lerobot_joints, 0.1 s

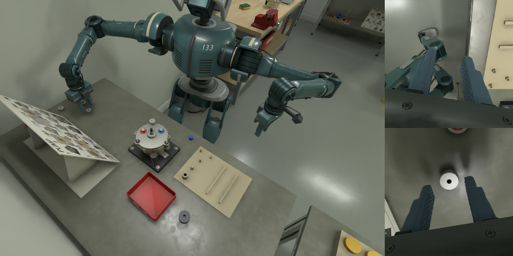R joints 70 81 -81 102 -96 80 -65, 399 -441 42, 0 0 -100, -100 6 0, 40. L joints 119 99 -101 136 -80 106 -76, 262 375 181, -1 0 -100, 91 -41 -1, 32. Torso joints 408. Base. Camera 834 307 777, -59 -23 -77, -43 90 6
{"right_j1.pos": 70.4, "right_j2.pos": 80.7, "right_j3.pos": -81.4, "right_j4.pos": 102.3, "right_j5.pos": -95.6, "right_j6.pos": 80.1, "right_j7.pos": -64.8, "right_grip.pos": 36, "left_j1.pos": 119.1, "left_j2.pos": 99.3, "left_j3.pos": -101.1, "left_j4.pos": 135.7, "left_j5.pos": -79.8, "left_j6.pos": 105.8, "left_j7.pos": -76.1, "left_grip.pos": 29, "t1.pos": 408.4, "forward.pos": 0.0, "left.pos": 0.0, "turn_left.pos": 0.0}

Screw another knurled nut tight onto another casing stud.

{"right_j1.pos": 70.4, "right_j2.pos": 80.7, "right_j3.pos": -81.3, "right_j4.pos": 102.3, "right_j5.pos": -95.6, "right_j6.pos": 80.1, "right_j7.pos": -65.2, "right_grip.pos": 36, "left_j1.pos": 119.1, "left_j2.pos": 99.3, "left_j3.pos": -101.1, "left_j4.pos": 135.7, "left_j5.pos": -79.8, "left_j6.pos": 105.8, "left_j7.pos": -76.1, "left_grip.pos": 29, "t1.pos": 408.4, "forward.pos": -0.1, "left.pos": 0.1, "turn_left.pos": 0.0}
